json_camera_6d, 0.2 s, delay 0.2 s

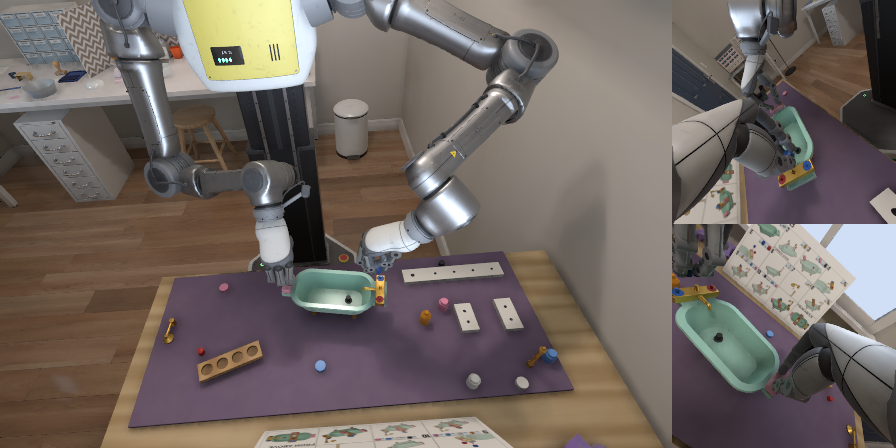R -110 121 802, 5 69 72, 15 71 -69, 1, tips 16 38 134, 17 63 135, 7 47 80, -11 44 71. L 92 92 761, -1 70 71, 100 6 -5, 5, tips 16 -37 135, 26 -57 136, 6 -59 135, -11 -46 60. Base. Camera 780, -5 -69 -72
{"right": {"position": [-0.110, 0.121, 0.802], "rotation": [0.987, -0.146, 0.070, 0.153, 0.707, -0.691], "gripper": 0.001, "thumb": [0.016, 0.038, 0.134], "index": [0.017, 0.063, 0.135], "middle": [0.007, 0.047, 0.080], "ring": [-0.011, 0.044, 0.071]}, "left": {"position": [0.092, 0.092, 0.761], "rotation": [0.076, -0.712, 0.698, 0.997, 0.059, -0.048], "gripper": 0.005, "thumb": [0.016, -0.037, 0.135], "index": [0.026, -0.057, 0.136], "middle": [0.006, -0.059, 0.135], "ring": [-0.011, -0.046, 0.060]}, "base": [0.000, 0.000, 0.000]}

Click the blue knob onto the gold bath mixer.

{"right": {"position": [-0.111, 0.121, 0.802], "rotation": [0.987, -0.146, 0.070, 0.153, 0.707, -0.691], "gripper": 0.001, "thumb": [0.017, 0.037, 0.135], "index": [0.017, 0.063, 0.136], "middle": [0.007, 0.047, 0.080], "ring": [-0.011, 0.044, 0.071]}, "left": {"position": [0.104, 0.103, 0.782], "rotation": [0.110, -0.719, 0.686, 0.994, 0.080, -0.076], "gripper": 0.000, "thumb": [0.015, -0.050, 0.132], "index": [0.024, -0.050, 0.133], "middle": [0.006, -0.053, 0.133], "ring": [-0.011, -0.046, 0.060]}, "base": [0.000, 0.000, 0.000]}
